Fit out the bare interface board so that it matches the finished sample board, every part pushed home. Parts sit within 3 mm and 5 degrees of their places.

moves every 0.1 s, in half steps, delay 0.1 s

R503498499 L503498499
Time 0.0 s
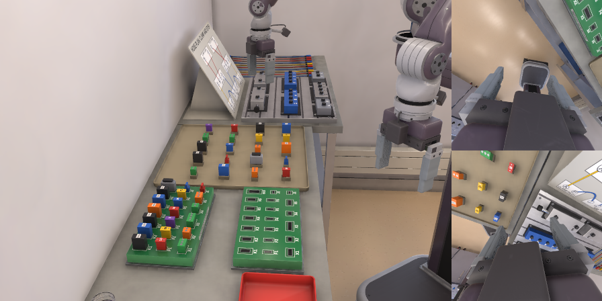C528 R523619602500600500451500587094e572513590 L581616434500600500452500587094e626511460

B503500505
B510499516
B519499532
B528499546
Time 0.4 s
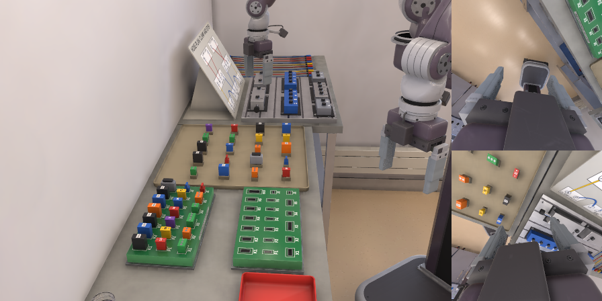C528 R517619593500600500447500585094e566513583 L583615429500600500447500585094e626511456

B535499558
B540499566
B542500569
B542500569
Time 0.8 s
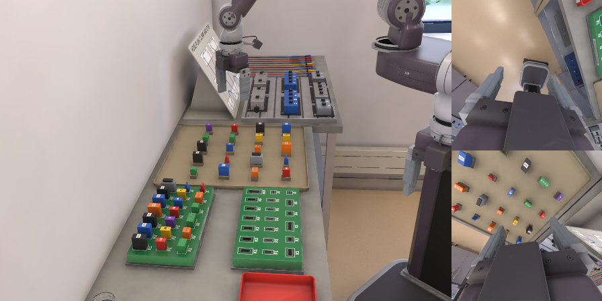C528 R497619559500600500434500575094e550513562 L589616408500600500434500575094e627511444

B539499565
B533499556
B526499544
B518499529
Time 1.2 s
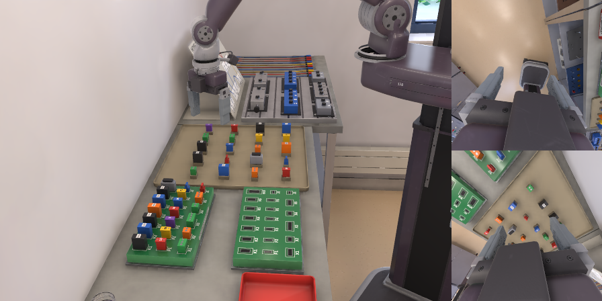C528 R483619516500600500421500561094e532513525 L602616385500600500421500561094e633511427

B508500514
hold
hold
hold
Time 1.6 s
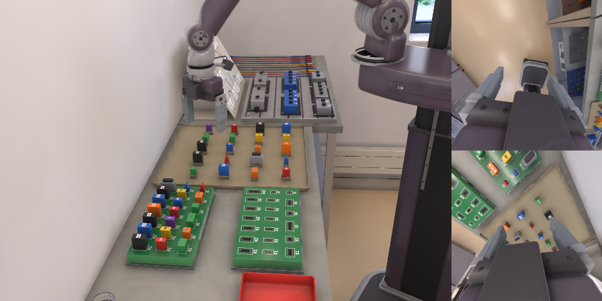C528 R482619511500600500419500559094e531513521 L605615384500600500419500559094e635511426

hold
hold
hold
hold
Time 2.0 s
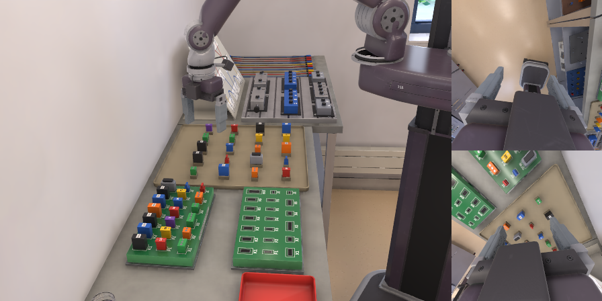C528 R482619511500600500419500559094e531513521 L604616383500600500419500559094e634511425

hold
R501502507499508502460
R497510512499516502460
R494518517498524504460
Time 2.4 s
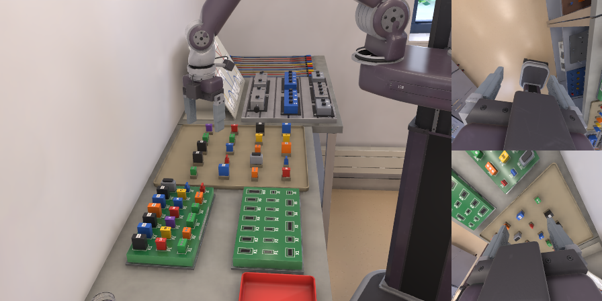C528 R481620512500600500422500562067e531513521 L605615384500600500419500559094e634511425

R492522523498532505476
R491524529498536505500
R492524532499536506500
R493526530499538506500
